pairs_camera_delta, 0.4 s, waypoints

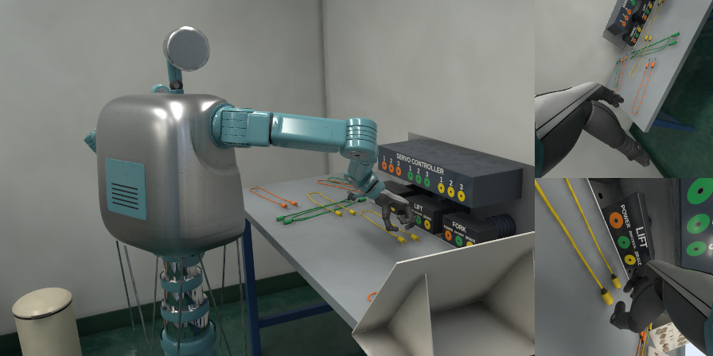R 411 163 1626, 19 95 -24, 96 -14 24, 12, tips 17 28 107, 17 66 108, 6 44 74. L -284 -149 2093, 6 87 49, -100 8 -2, 96, tips 15 12 123, 21 -106 124, 4 -106 125. Base. Camera 653, -7 -96 -26

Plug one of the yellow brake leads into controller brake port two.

R: position x=-5 y=+35 z=+10 rotation rx=+0.3 ry=+2.7 rz=+0.5 grip=+1 thumb thumb_x=+0 thumb_y=+0 thumb_z=+0 index index_x=+0 index_y=+0 index_z=+0 middle middle_x=+0 middle_y=+0 middle_z=+0 | L: position x=+0 y=+0 z=+0 | base forward=+0 left=+0 turn_left=+0.0
